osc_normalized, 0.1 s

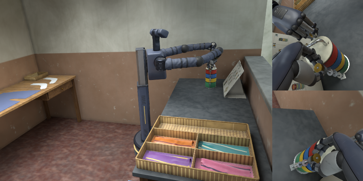R 599 56 1006, -1 0 -100, -32 95 0, 18, tips 15 30 124, 24 62 125, 6 64 125, -10 40 64, -21 39 58. L 652 185 1006, 0 0 -100, 24 97 0, 16, tips 14 -30 124, 23 -60 125, 5 -63 125, -10 -43 56, -22 -42 51. Base. Camera -106 -2141 1630, -4 94 -34, 100 1 -8

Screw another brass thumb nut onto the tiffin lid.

[0.000, 0.000, 0.000, 0.000, 0.000, 0.000, 0.93, 0.000, 0.000, 0.000, 0.000, 0.000, 0.000, 0.000, -0.007, -0.004, 0.000, 0.000, -0.013, 0.000, 0.000, 0.000, 0.000, 0.000, 0.000, 0.000, 0.000, 0.000, 0.98, -0.006, 0.025, 0.011, 0.004, -0.015, 0.005, 0.000, -0.019, 0.009, 0.000, 0.000, 0.000, 0.000, 0.000, 0.000, 0.000, 0.000, 0.000]
